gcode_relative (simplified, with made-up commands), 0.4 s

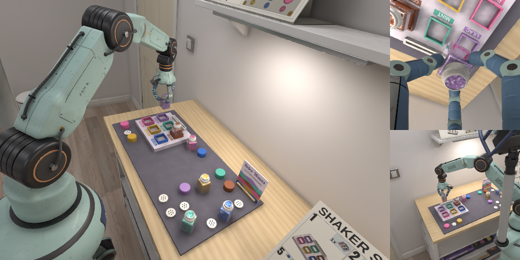R 506 341 177, -1 -1 -100, 5 100 -1, 42, tips 0 -26 146, 26 14 146, -28 15 146. Base. Camera 89 -485 685, 49 64 -60, 84 -54 10

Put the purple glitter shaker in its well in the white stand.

G91 G1 X2.3 Y29.2 Z-60.4 A0.1 B-0.1 C2.2 S27.2
